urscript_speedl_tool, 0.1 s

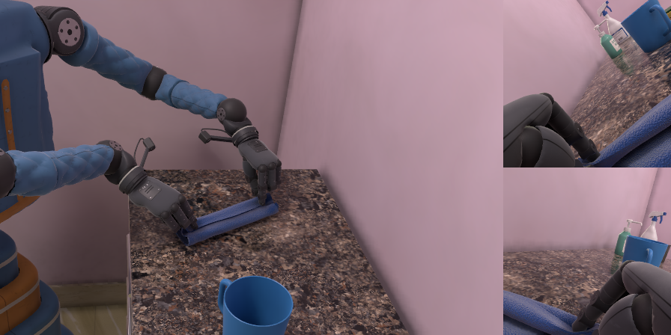R -44 727 947, 57 82 8, 59 -34 -73, 0, tips 16 34 123, 24 51 125, 6 45 64, -14 43 57. L 114 723 1071, 23 92 -31, -56 39 73, 0, tips 16 -36 124, 24 -52 126, 6 -45 64, -14 -43 57. Camera 1618, 6 51 86, 99 -12 0

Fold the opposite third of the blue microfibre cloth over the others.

speedl(in_tool([0.006, 0.001, -0.021, 0.00, 0.00, 0.00]), a=5) # right
rq_move(196) # right
set_thumb([-0.006, -0.088, 0.001]) # right
set_index([0.005, 0.098, -0.003]) # right
set_middle([0.000, 0.008, 0.022]) # right
set_ring([0.000, -0.001, 0.016]) # right
speedl(in_tool([0.003, -0.002, -0.020, 0.00, 0.00, 0.00]), a=5) # left
rq_move(196) # left
set_thumb([0.000, 0.094, 0.003]) # left
set_index([0.016, -0.117, 0.002]) # left
set_middle([0.000, -0.003, 0.022]) # left
set_ring([0.000, 0.001, 0.016]) # left
